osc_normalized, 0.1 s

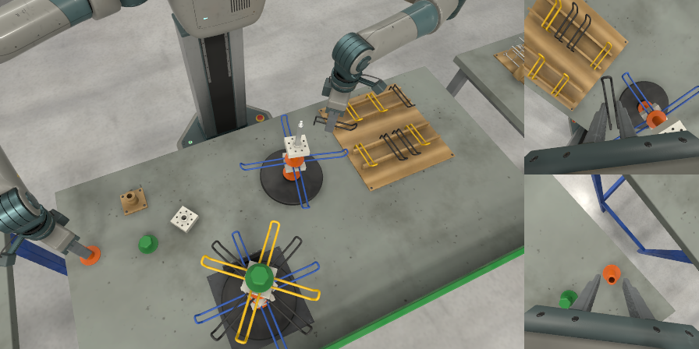R 558 -603 76, 0 0 -100, -78 -62 0, 52. L 515 161 157, 0 0 -100, 74 -67 0, 21. Base. Camera 975 -267 944, -43 20 -88, 40 92 1

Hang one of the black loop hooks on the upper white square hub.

[0.002, -0.002, 0.001, 0.000, 0.000, 0.000, 0.19, 0.076, -0.095, 0.078, 0.004, -0.005, 0.173, 1.00, 0.000, 0.000, 0.000]
